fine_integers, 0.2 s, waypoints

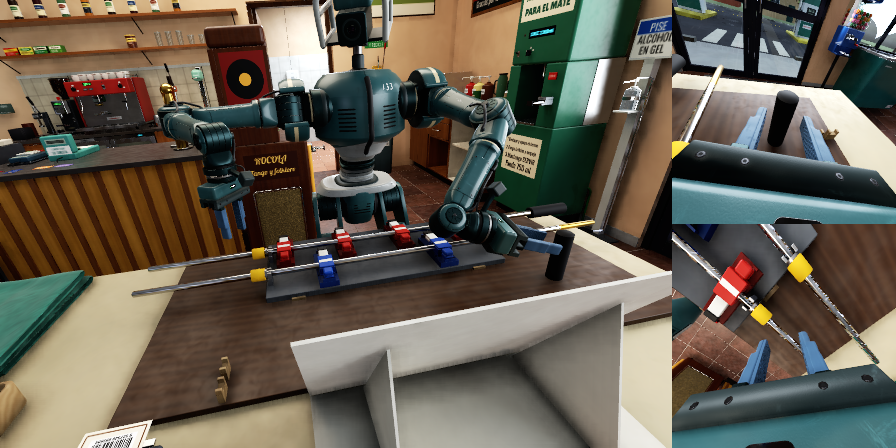R 368 -400 135, 1 -1 -100, 84 -54 1, 41. L 578 247 101, 26 93 -26, 96 -26 0, 48. Base. Camera 1056 -256 438, -90 13 -43, 18 98 -7
36769,-39984,13491,27476,15056,43,4141,57762,24659,10106,-16199,-12386,-12431,4782,0,0,0

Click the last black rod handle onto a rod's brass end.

36783,-40086,13498,27476,15058,41,4142,58651,27344,9106,-16304,-12432,-12383,4699,0,-22,-1
